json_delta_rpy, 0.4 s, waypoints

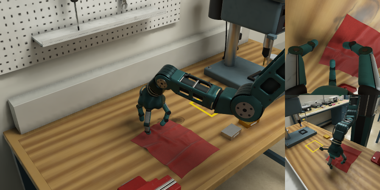R 540 150 34, 0 0 -100, -100 -8 0, 73, tips 0 -53 155, 35 20 152, -35 20 153. Camera -172 742 760, 66 -51 -54, -62 -79 -1

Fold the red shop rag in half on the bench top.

{"arm": {"position": {"x": 1.4, "y": 0.2, "z": -5.1}, "grip": 0.46, "thumb": {"thumb_x": 0.0, "thumb_y": 7.0, "thumb_z": -2.1}, "index": {"index_x": -0.2, "index_y": -0.4, "index_z": -0.1}, "middle": {"middle_x": 0.6, "middle_y": 0.3, "middle_z": -0.1}}}
